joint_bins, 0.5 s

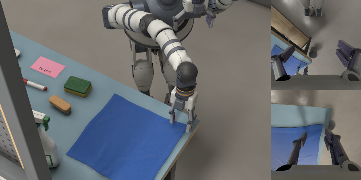R joints 149 -21 -12 38 17 -79 51, 586 -83 921, 15 -6 -99, 66 75 6, 56. L joints 167 18 90 89 -38 -106 79, 281 38 1093, 0 0 -100, 0 100 0, 120. Torso joints 372. Camera 1491 -454 2233, -63 14 -76, 22 98 0

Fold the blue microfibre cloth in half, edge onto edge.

121 132 139 127 115 131 133 47 128 128 128 127 128 128 128 255 128
